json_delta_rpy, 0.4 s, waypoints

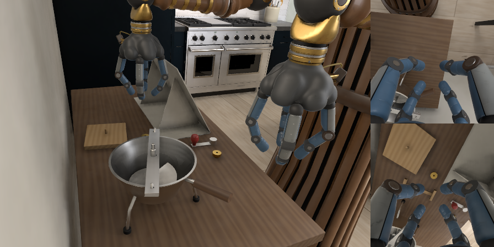R 578 -244 191, -1 1 -100, -91 42 1, 51, tips 0 -35 179, 36 0 179, 0 35 179, -35 0 179. L 437 221 218, 0 0 -100, -71 71 0, 49, tips 0 35 179, 34 0 179, 0 -34 179, -34 0 179. Camera 841 540 508, -42 -78 -47, -89 45 6

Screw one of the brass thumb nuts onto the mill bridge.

{"right": {"position": {"x": -5.9, "y": -2.5, "z": -121.4}, "rotation": {"roll": -0.1, "pitch": -0.1, "yaw": -0.1}, "index": {"index_x": -1.0, "index_y": 0.0, "index_z": 0.0}, "middle": {"middle_x": 0.0, "middle_y": -1.0, "middle_z": 0.0}, "ring": {"ring_x": 1.0, "ring_y": 0.0, "ring_z": 0.0}}, "left": {"thumb": {"thumb_x": 0.0, "thumb_y": 0.1, "thumb_z": 0.0}, "index": {"index_x": 0.0, "index_y": 0.0, "index_z": 0.1}, "middle": {"middle_x": 0.0, "middle_y": -0.1, "middle_z": 0.0}, "ring": {"ring_x": -0.1, "ring_y": 0.0, "ring_z": 0.0}}}
